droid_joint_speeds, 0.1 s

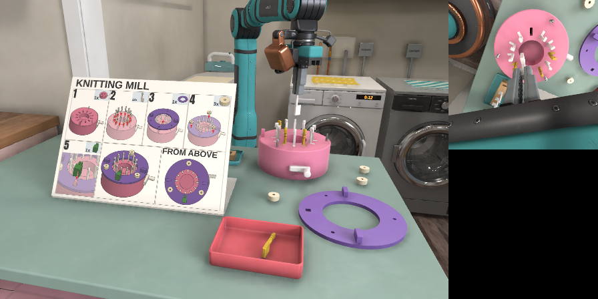R joints -25 -8 97 -1 90 73, 525 216 222, 1 -1 -100, 74 67 0, 5. Camera 1497 213 399, -92 -20 -35, -21 98 1

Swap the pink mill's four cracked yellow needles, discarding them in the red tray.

[-0.19, 0.09, 0.07, 0.00, -0.12, 0.72, 1.00]
